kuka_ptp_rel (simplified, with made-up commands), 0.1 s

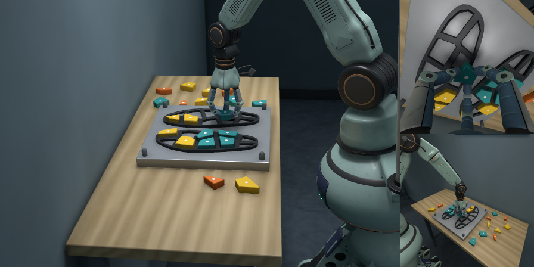R joints 31 22 117 8 36 -126, 355 -219 79, 0 2 -100, 2 100 2, 29, tips 0 -21 145, 20 11 145, -19 12 145. Torso joints 291. Base. Camera 235 1233 784, 12 -87 -47, -99 -12 -4

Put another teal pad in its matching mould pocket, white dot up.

PTP_REL {A1 0.21, A2 0.49, A3 0.01, A4 -0.24, A5 -0.58, A6 -0.67}
GRIP(13.9)
